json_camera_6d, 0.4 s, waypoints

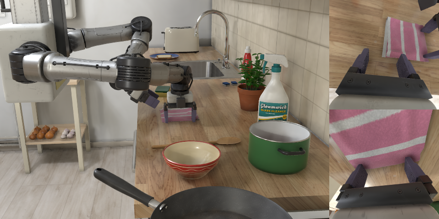R 59 34 1434, 2 95 32, 100 -3 5, 94. L -42 -38 1568, 83 51 22, 6 32 -95, 70. Base. Camera 1415, -2 -95 -32
{"right": {"position": [0.059, 0.034, 1.434], "rotation": [-0.062, -0.315, 0.947, 0.998, -0.035, 0.053], "gripper": 0.094}, "left": {"position": [-0.042, -0.038, 1.568], "rotation": [0.555, -0.798, -0.234, 0.057, 0.317, -0.947], "gripper": 0.070}, "base": [0.000, 0.000, 0.000]}

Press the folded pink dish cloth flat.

{"right": {"position": [0.063, -0.017, 1.403], "rotation": [-0.061, -0.313, 0.948, 0.998, -0.037, 0.052], "gripper": 0.094}, "left": {"position": [-0.042, -0.038, 1.568], "rotation": [0.555, -0.798, -0.234, 0.057, 0.317, -0.947], "gripper": 0.070}, "base": [0.000, 0.000, 0.000]}
